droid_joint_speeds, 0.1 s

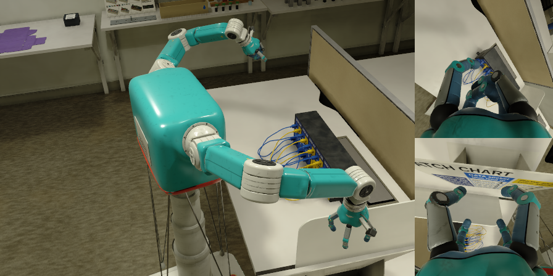R joints -2 112 -16 99 -67 65 50, 340 -585 1032, 7 5 -100, -64 77 -1, 80, tips 0 -47 123, 46 0 123, 0 47 123, -46 0 123. L joints 60 75 -36 116 -113 82 52, 528 339 1175, 65 0 -76, 76 0 65, 0, tips 0 -18 95, 19 0 123, 0 16 67, -18 0 123. Torso joints 513. Base. Camera -305 -1257 2014, 26 77 -58, 93 -36 -7

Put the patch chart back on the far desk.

[-0.04, -0.13, -0.19, -0.63, 0.38, 0.26, -0.51, 0.36, 0.000, 0.000, 0.000, 0.000, 0.000, 0.000, 0.000, 0.000, 0.000, 0.000, 0.000, 0.000, -0.01, 0.00, 0.00, 0.00, 0.00, -0.01, -0.01, 1.00, 0.000, 0.000, 0.000, 0.000, 0.000, 0.000, 0.000, 0.000, 0.000, 0.000, 0.000, 0.000, 0.000, 0.000, 0.000, 0.00]
